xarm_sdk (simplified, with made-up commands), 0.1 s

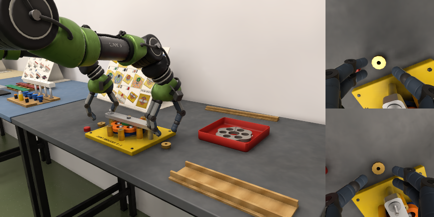R 578 -167 913, -7 3 -100, -95 32 7, 42, tips 0 -30 146, 12 29 147, -12 29 147. L 578 152 896, -6 4 -100, 84 -54 -7, 41, tips 0 30 145, 12 -29 147, -12 -29 146. Base. Camera 17 -675 1202, 71 65 -29, 67 -74 -4
right.set_servo_cartesian([578.3, -166.6, 913.2, 175.7, 0.1, -108.5])
right.set_gripper_position(283)
right.move_thumb(0.0, -29.8, 145.7)
right.move_index(11.5, 29.3, 146.9)
right.move_middle(-11.5, 29.2, 146.7)
left.set_servo_cartesian([578.3, 152.0, 896.1, -175.9, 0.0, 57.4])
left.set_gripper_position(276)
left.move_thumb(0.0, 29.5, 144.9)
left.move_index(11.5, -28.6, 146.6)
left.move_middle(-11.5, -28.5, 146.3)
base.move(0.0, 0.0, 0.0)

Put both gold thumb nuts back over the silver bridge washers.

right.set_servo_cartesian([577.1, -168.0, 886.8, 176.1, 0.1, -109.0])
right.move_thumb(0.0, -30.0, 145.7)
right.move_index(11.5, 28.5, 146.1)
right.move_middle(-11.5, 29.1, 146.8)
left.set_servo_cartesian([575.0, 154.5, 879.4, -175.9, 0.0, 57.4])
left.set_gripper_position(277)
left.move_thumb(0.0, 29.6, 144.9)
left.move_index(11.5, -28.3, 146.5)
left.move_middle(-11.5, -28.6, 146.2)
base.move(-0.2, 0.0, 0.0)
